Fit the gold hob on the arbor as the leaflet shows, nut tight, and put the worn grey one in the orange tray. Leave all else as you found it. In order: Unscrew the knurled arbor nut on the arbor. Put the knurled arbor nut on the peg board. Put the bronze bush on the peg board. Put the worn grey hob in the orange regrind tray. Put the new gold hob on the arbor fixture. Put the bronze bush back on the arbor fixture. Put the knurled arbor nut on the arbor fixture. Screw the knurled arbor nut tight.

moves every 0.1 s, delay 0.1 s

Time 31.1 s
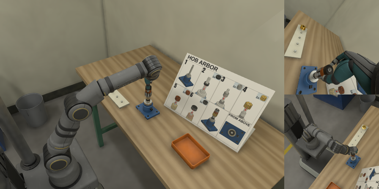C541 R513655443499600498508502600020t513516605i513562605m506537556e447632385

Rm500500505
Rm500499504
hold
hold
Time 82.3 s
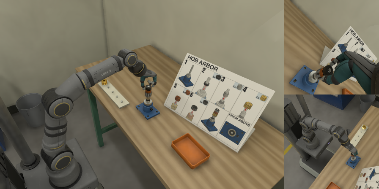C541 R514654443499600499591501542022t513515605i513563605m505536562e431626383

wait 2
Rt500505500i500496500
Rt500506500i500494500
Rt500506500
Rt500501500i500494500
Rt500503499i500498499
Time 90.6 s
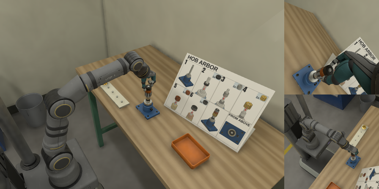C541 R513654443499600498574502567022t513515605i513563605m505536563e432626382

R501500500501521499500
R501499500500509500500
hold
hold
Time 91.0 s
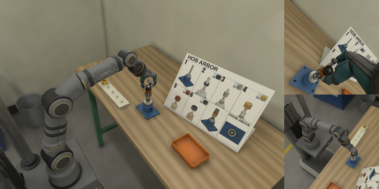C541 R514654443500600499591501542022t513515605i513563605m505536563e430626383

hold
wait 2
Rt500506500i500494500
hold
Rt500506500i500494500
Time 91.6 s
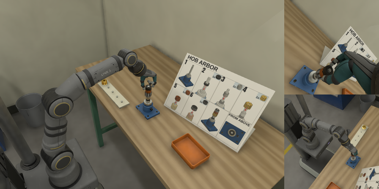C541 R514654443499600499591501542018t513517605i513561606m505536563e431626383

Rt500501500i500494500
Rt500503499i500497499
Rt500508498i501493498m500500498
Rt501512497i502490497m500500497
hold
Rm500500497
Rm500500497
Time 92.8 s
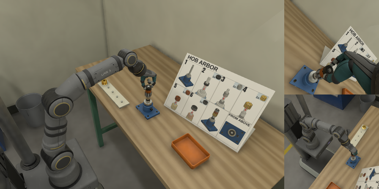C541 R514654443499600499591501542014t513520605i513557605m506536556e431626383

R501500500500480500500
R501500500500469500500
R501500500500462500500m500501499
R501500500500461501500
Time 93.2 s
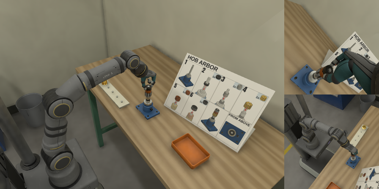C541 R514654443499600499579501561014t513520605i513557605m506536554e431626382

R501500500500460501500
R501499500500460501500
R500500500500460500500
R500500500500460500500
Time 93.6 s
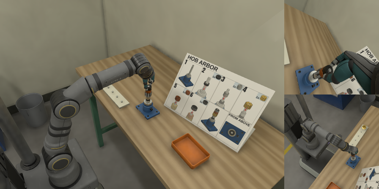C541 R514654444499600498543502590014t514520605i513557605m506537553e437627383

R500500499500467500500
R501500499500479501500
hold
hold
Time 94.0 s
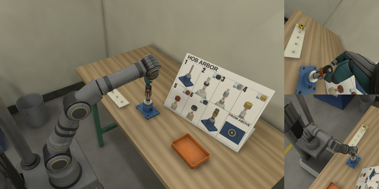C541 R513654444500600498510502600014t514520604i513557605m506537553e446631385

R500500500500500500500
hold
hold
hold
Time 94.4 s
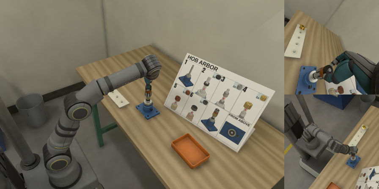C541 R513654444500600498509502600014t514520604i513557605m506537553e447632386

hold
R501499500
hold
R501498501
Rt499510498m500501499
hold
R501500500
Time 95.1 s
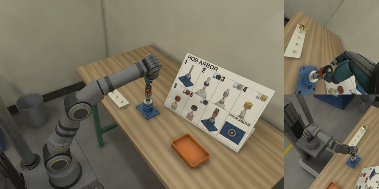C541 R514654444500600498509502600015t514520605i513557605m506538553e447632386

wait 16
Rt500506499i501495499
Rt500501500i500499500
Rt500499500i500501500
Rt500498500i500502500
Rt500498500i500502500
Rt500497500i500503500
Rt500497500i500503500
Rt499498500i500503500m500499504
Rm500500505
Rm500500505
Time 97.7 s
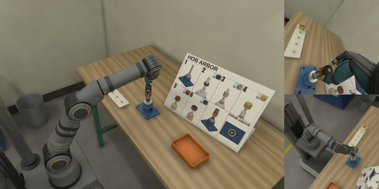C541 R514654444500600498509502600022t514515605i513562605m506538553e447632386

Rm500500505
Rm500499504
Rm500499504
hold
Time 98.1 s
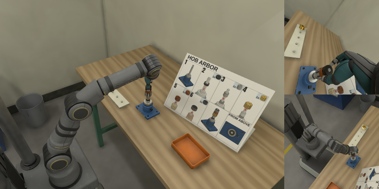C541 R514654444500600498509502600022t513515605i513563605m506537560e447632386

hold
R500500500500506500500
R500500500500518500500
R499500499500530500500
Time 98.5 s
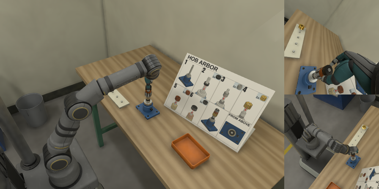C541 R514654444500600498512502599022t513515605i513563605m506537562e447632386

R499499499500537500500
R499499499500539499500
R500499500500540499500i499501500
R500500500500540499500
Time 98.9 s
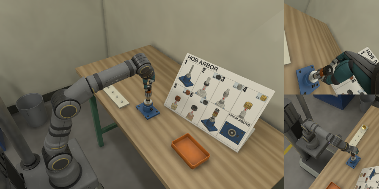C541 R513654443499600498551502586022t513515605i513563605m506537562e437628383

R500500500501540499500
R500500500501540499500
R500499500501534499500
R501499500500522500500
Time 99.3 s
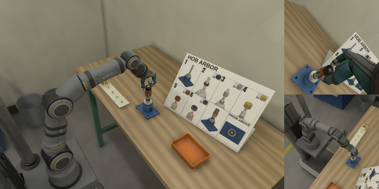C541 R513654443499600499584501554023t513515605i512563605m506537562e431626382

R501499500
hold
hold
hold
hold
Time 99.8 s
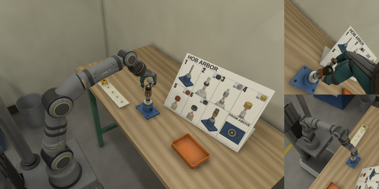C541 R513654443499600499591501542023t513515605i512563605m506537562e431626383

hold
Rt499506500i500495500
hold
Rt499506500i500495500
Rt500506500i500494500
Rt500501500i500497500
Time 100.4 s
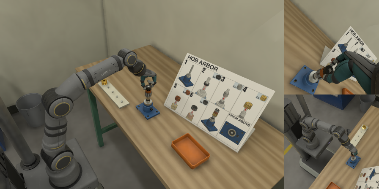C541 R513654443499600499591501542015t513520605i512559606m506537562e431626383

Rt500505499i501496499
Rt501509498i502492498m500500498
Rt501511497i502490497m500500497
Rt501512497i501489498
Rm500500497
Rm500500497
hold
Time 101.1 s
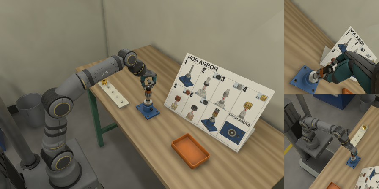C541 R513654443499600499591501542014t513521605i513558606m506537558e431626383

Rm500500497
hold
hold
R501500499500494500500m500500498
R501500499500482500500
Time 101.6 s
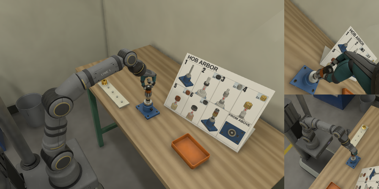C541 R513654443499600499591501542014t513521605i512558606m506537555e431626383

R501500499500470500500
R501500500500463500500m500501499
R501500500500461501500
R501500500500460501500
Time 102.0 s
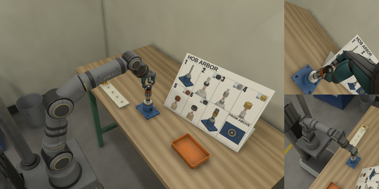C541 R513654443500600499572501569014t514521605i512558606m506537553e432626382

R501500499500460501500
R501500499500459500500
R501500500500460500500
R501500500500466500500
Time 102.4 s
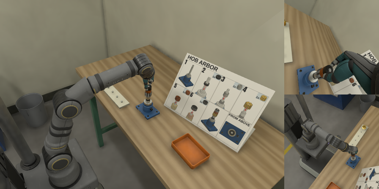C541 R513654443500600498534502594014t514521605i512558606m506538553e438628384

R501500500500478501500
Rt498511497i502490497
hold
hold
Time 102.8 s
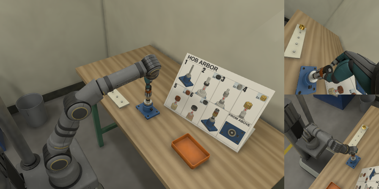C541 R513654444500600498509502600014t514521605i513557606m506538553e446632386

hold
R501500500500500500500
R500499500
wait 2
R501498500
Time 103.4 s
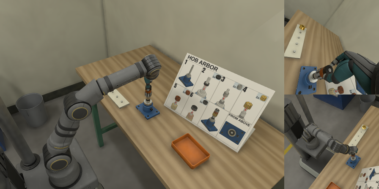C541 R513654444500600498509502600014t513520605i513557605m506538553e446632386

hold
hold
R500500500
hold
